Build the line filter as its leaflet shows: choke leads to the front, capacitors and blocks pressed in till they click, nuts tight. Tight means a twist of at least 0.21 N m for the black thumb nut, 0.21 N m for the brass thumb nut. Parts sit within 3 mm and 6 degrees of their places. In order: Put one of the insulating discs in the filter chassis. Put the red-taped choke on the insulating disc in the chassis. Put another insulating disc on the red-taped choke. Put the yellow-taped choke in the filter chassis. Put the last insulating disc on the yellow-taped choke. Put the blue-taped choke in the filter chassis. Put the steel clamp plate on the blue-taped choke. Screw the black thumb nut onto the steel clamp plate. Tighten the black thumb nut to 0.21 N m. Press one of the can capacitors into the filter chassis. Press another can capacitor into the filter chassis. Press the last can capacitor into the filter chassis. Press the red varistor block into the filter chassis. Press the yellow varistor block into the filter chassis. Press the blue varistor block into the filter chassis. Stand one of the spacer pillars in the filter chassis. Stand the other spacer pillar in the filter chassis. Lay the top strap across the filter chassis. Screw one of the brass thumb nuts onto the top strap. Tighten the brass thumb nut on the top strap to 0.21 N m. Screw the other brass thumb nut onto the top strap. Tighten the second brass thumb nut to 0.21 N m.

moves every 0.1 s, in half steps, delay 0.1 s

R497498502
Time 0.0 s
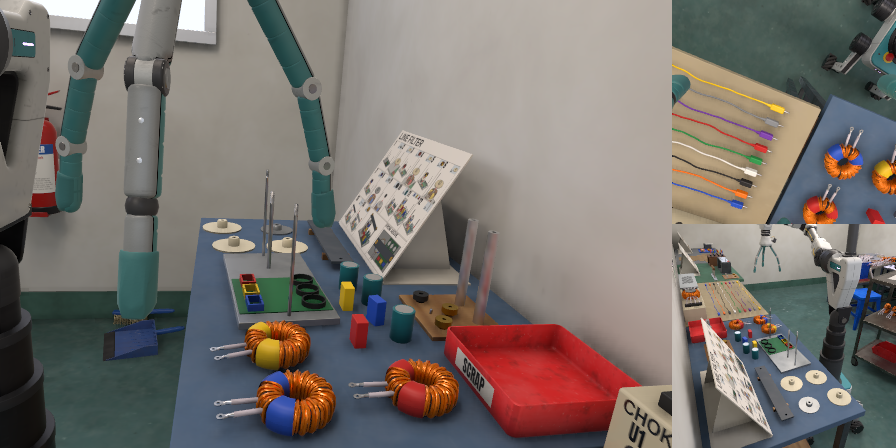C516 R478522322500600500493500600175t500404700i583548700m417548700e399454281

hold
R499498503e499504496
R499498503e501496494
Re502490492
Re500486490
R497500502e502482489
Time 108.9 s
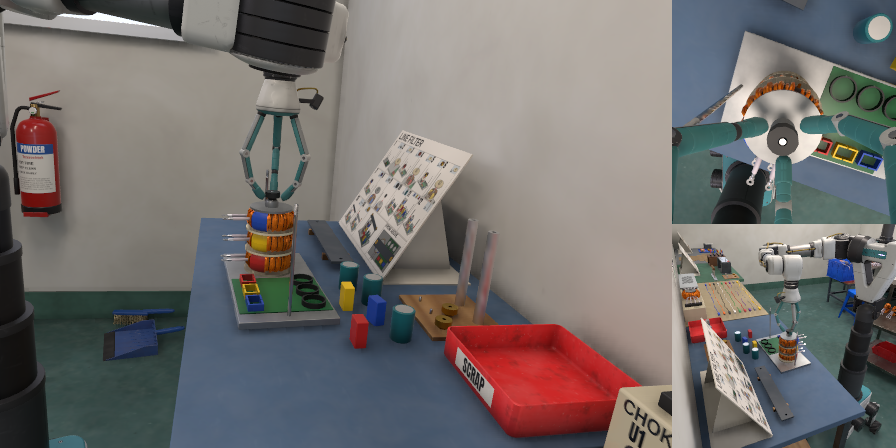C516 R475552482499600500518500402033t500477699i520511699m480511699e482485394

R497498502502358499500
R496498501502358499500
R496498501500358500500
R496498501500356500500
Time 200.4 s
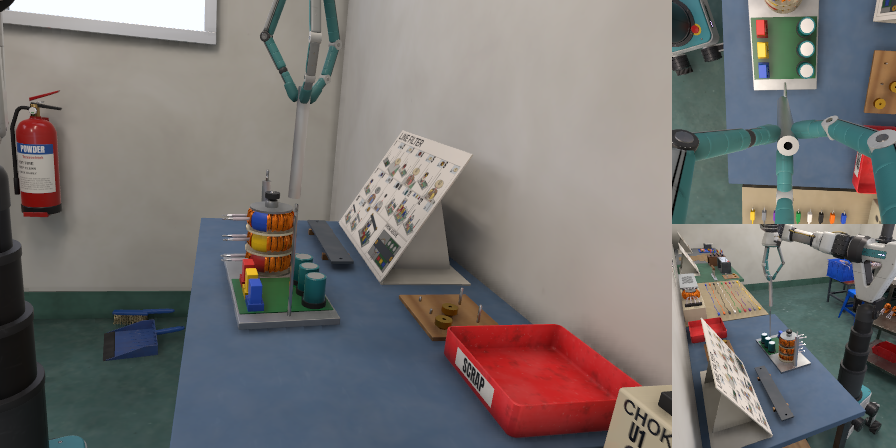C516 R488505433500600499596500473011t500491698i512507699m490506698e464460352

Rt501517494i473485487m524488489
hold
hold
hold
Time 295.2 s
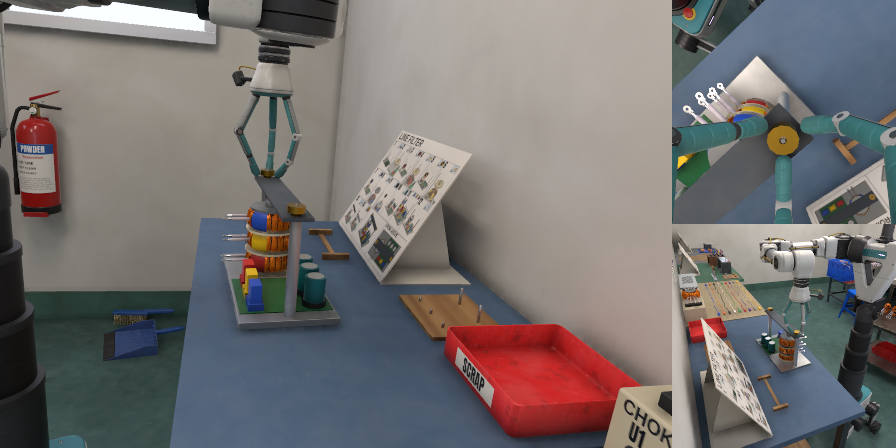C516 R470545499500600500579500561034t500477699i520512699m480511699e484477412

R497498499500364500500
R498498501500402500500
hold
hold
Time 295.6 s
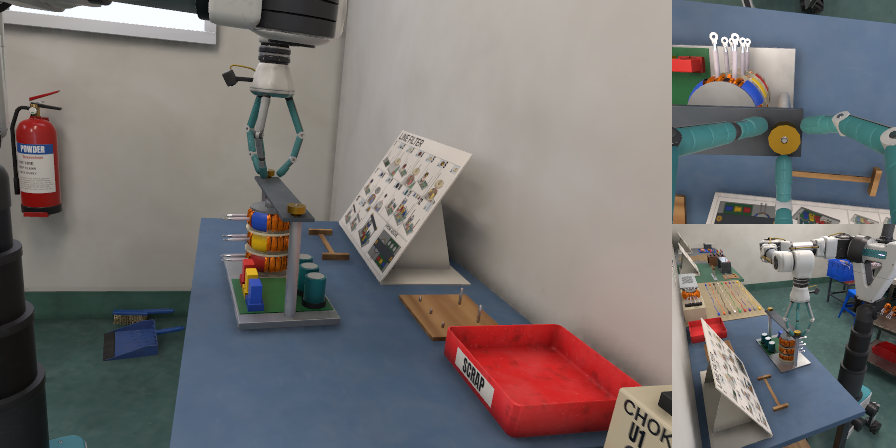C516 R470545499500600500522500598034t500477699i520512699m480511699e484477412

hold
hold
hold
R496498501500544500500t500505500i496498500m504498500
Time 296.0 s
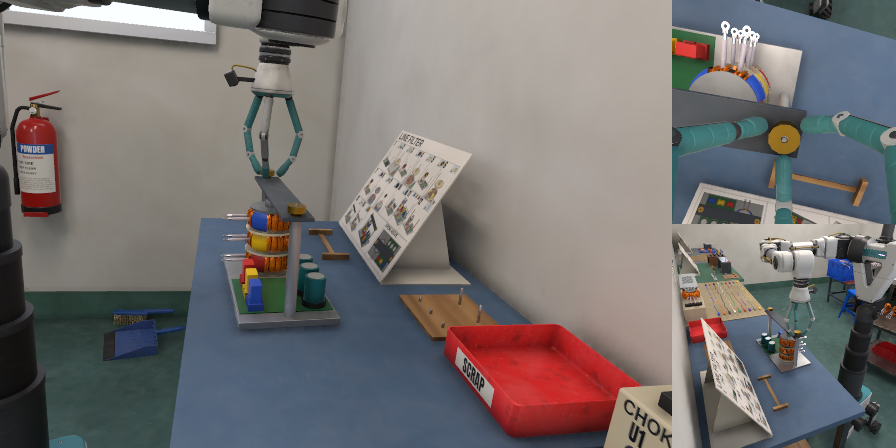C516 R470545499500600500508500600034t500477699i520512699m480511699e484477412

R496498501500588500500t500510500i491495500m509495500e501494497
R496498501499622498500t500511500i491495500m510495500
R497498499499634498500t500502499i498499499m502499499
R497498502500638500500t500507496i489495495m509494495
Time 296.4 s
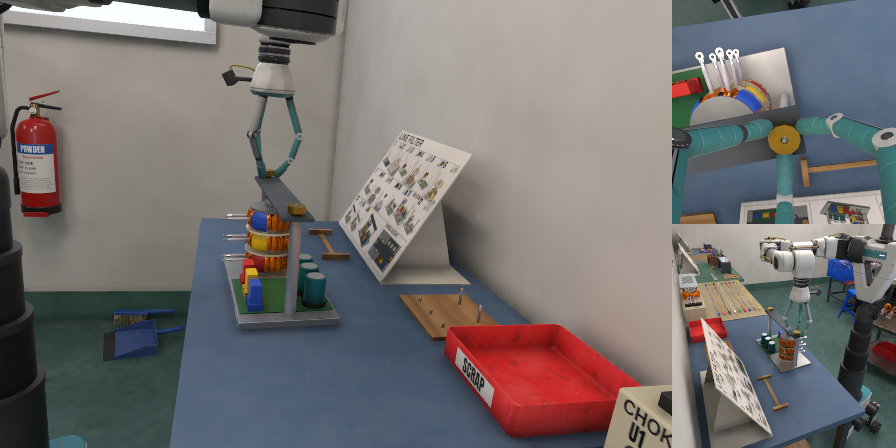C516 R470545499500600499552500585023t500482700i517509700m486509700e484476412

R497498502500640500500t500514494i481491492m516489492
R497496502500640500500t500511496i485493494m513491494
R496496501500640500500i485494495m512491495
R496496501500640500500
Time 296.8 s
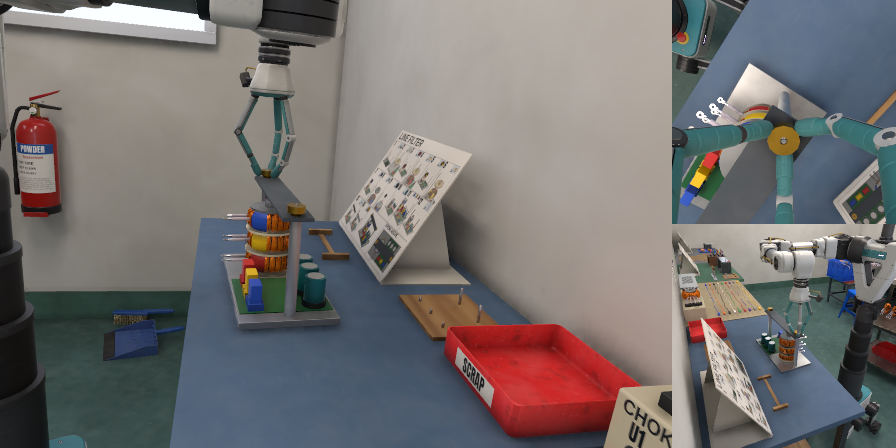C516 R470545499500600499598501522022t500483698i516508698m486509699e484477412

R497496499500640500500
R497496499499640498500
R496496501499640498500
R496496501499638498500
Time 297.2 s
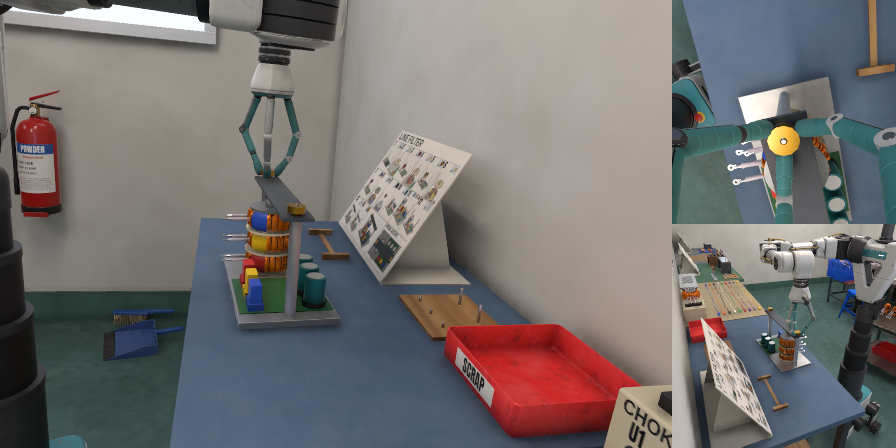C516 R470545499499600499589501454022t500483698i516509698m486509699e484478412

R496496501500638500500
R496496501500640500500
R496496501500640500500
R496496501499640498500e501496497
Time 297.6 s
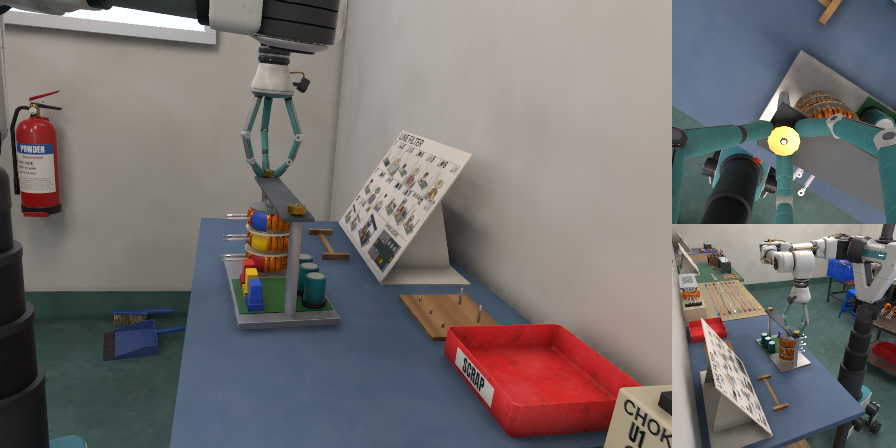C516 R470545499499600500519500402022t500483698i516509698m486509699e484479412

R496496501499640498500t500512497i483493494m515489494
R496496501499640498500t500510497i485495495m512490495
R496496501500640500500
R496496501500638500500
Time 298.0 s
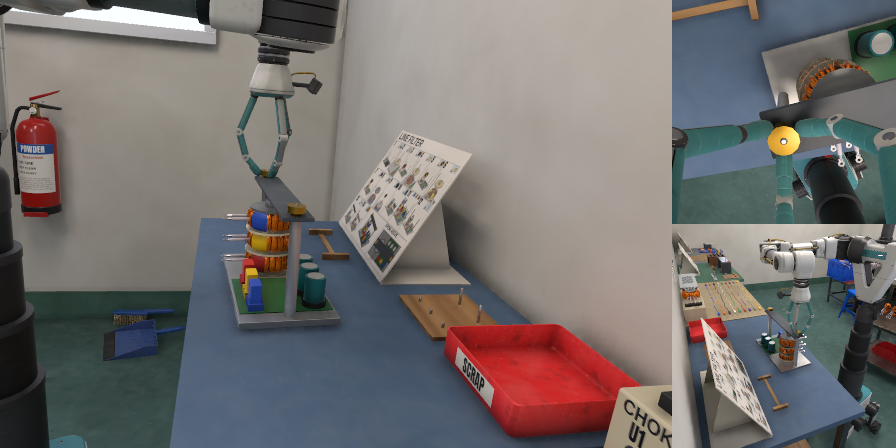C516 R470545499499600500443500418022t500483699i515509698m485508699e484479412

R496496501500638500500
R496496501500640500500
R497496502500640500500
R497496502500640500500
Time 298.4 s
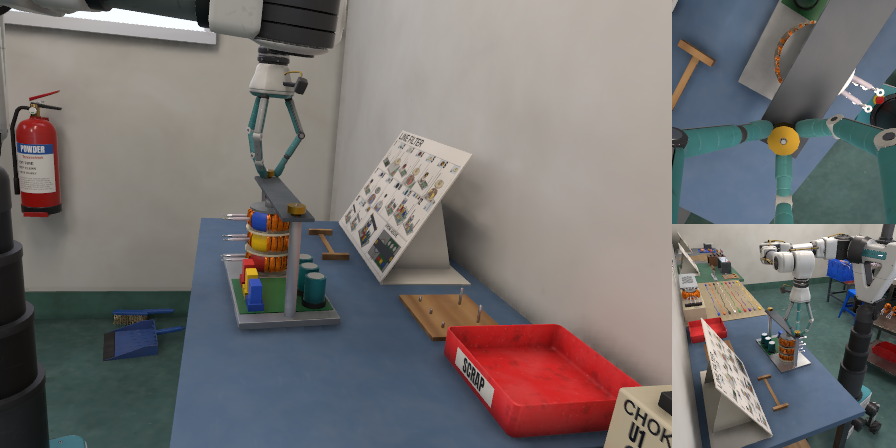C516 R470545499500600501401500483022t500483699i515509698m485508699e484480412

R497494502500640500500t500511497i485493495m514490495
R496494501500640500500t500510497i486494495m513491495
R496494501500640500500
R496496501500640500500t500511497i485494495m514490494
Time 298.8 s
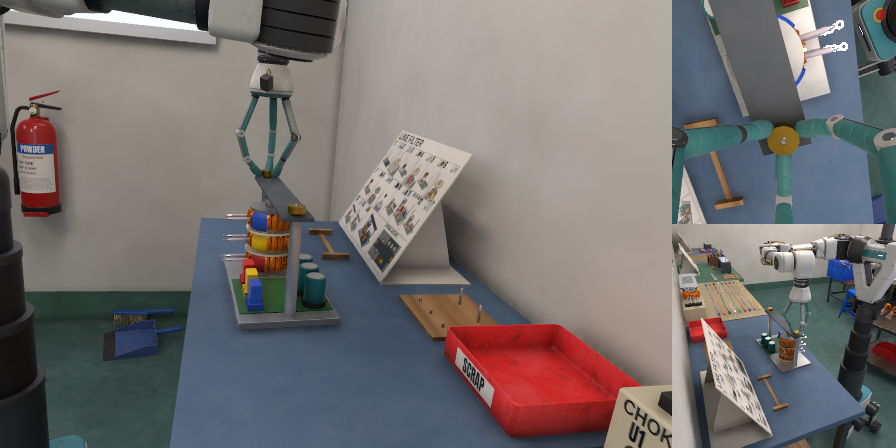C516 R470545499500600501419500559022t500483699i515509698m485508699e484481412

R497496502500632500500t500510497i486494495m513490494
R497496502500594500500e499500498
R498496501498552501500
hold
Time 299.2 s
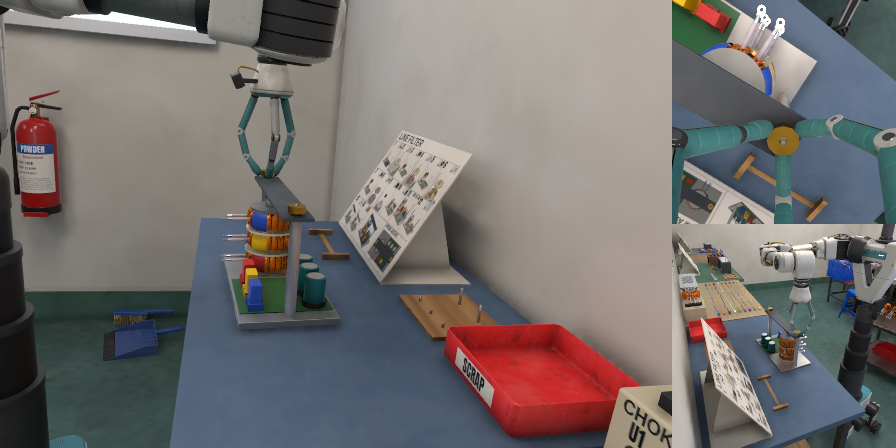C516 R470545499501600500474500596022t500482699i515509698m485508699e484482412

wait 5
R497494499
hold
hold
Rt500505499i493497498m507495498
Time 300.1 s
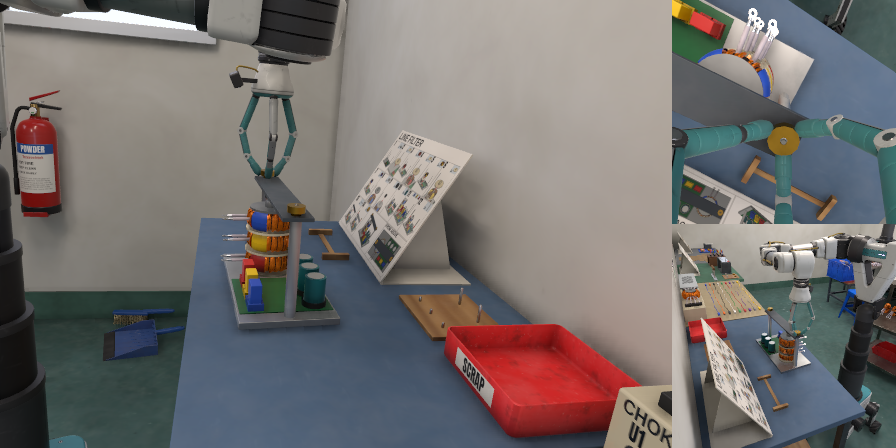C516 R470545499500600500478500598022t500483699i515509698m485508699e483481412

R497496499501496497500t500499500i500499500m501500500
R497496499502478499500i501500500m499500500
R499496498500452500500t500498500i501501500m499500500
R500498500500416500500t500498500i501501500m498501500
R500498500500386500500t500498500i502501500
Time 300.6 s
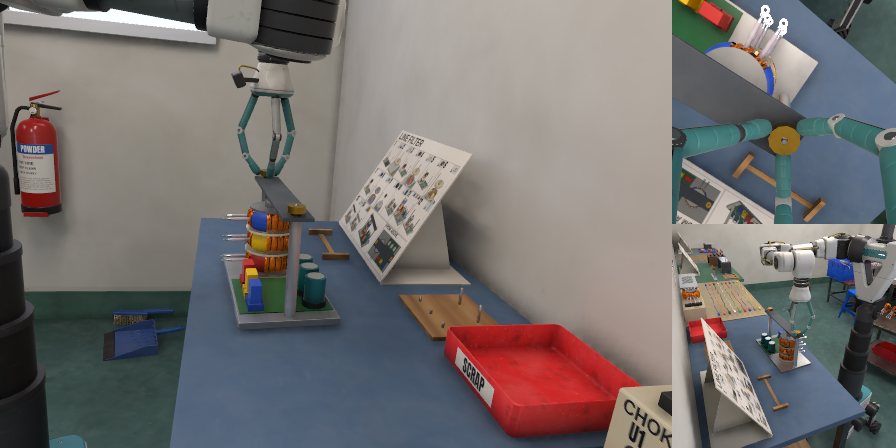C516 R470545499500600500463500593026t500480699i517510699m483509699e483481412

R498500501500366500500
R496498501500360500500t500499500m498501500
R496498501499356498500t500499500
R496498501499356498500t500498500i501501500m499501500
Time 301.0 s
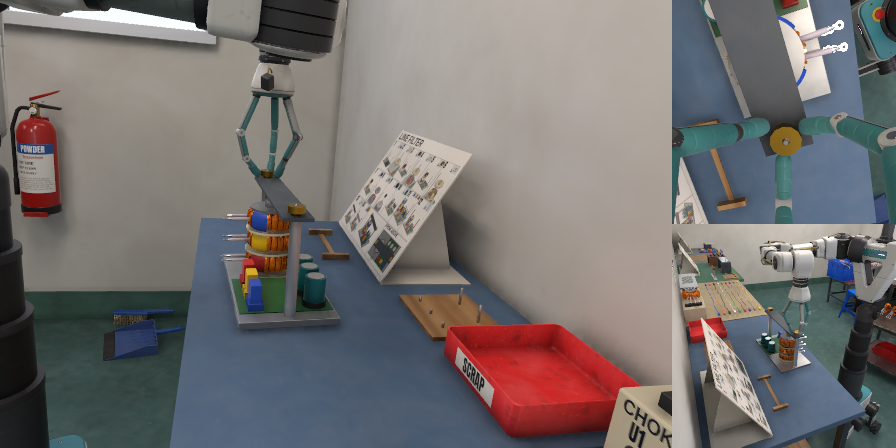C516 R470545499500600501410500543030t500479699i519511699m481510699e484481412

R496498501500356500500m499501500
R497496499500356500500
R497496499500356500500i501500500
R497496499502356499500e501490494
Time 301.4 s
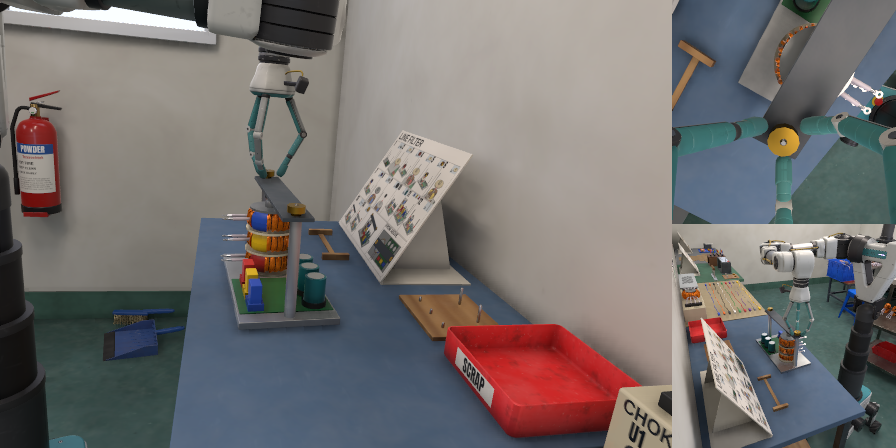C516 R470545499500600500407500463033t500477699i520512699m480511699e484480412

R496498501500356500500
R497498502500356500500
R497500502500356500500
R497498502500356500500
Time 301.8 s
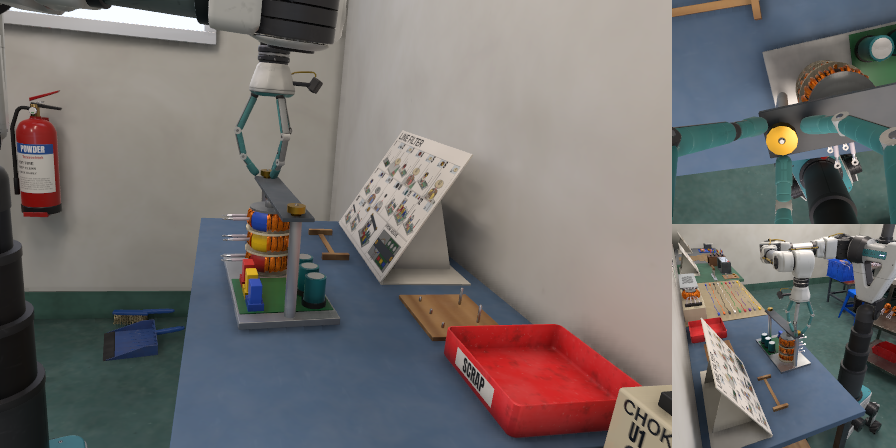C516 R470545499499600500464500407034t500477699i520512699m480511699e484479412

R497498502500356500500
R497498502500356500500
R497498502500356500500
R498496501500356500500
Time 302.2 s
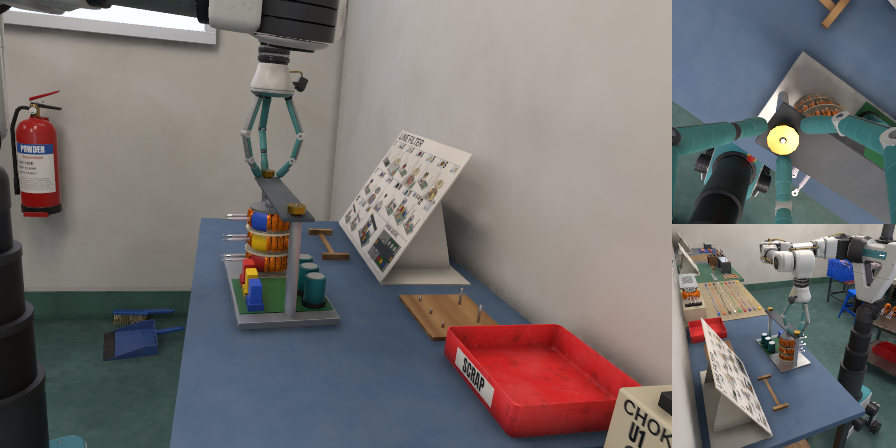C516 R470545499499600500544500410034t500477699i520512699m480511699e484478412

R497496499500356500500
R497496499500356500500e500492490
R497498502500356500500
R497498502500356500500
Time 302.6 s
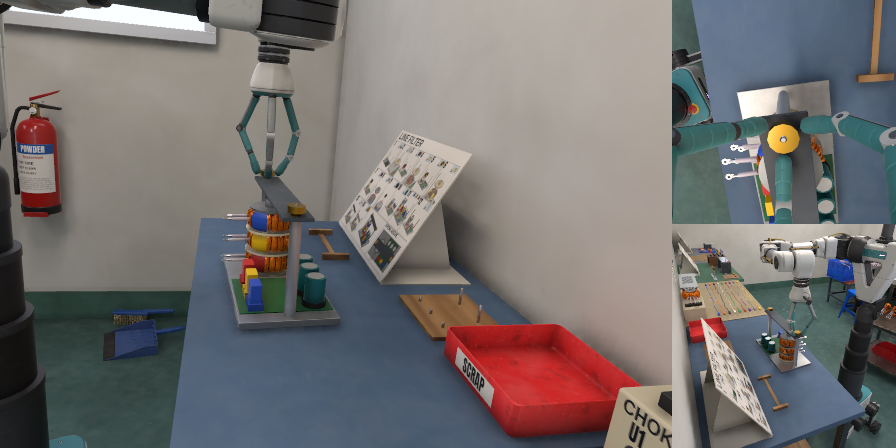C516 R470545499500600499596500472034t500477699i520512699m480511699e484478412

R497498502500356500500
R498498501500356500500
R499496498500356500500
R499498498500356500500
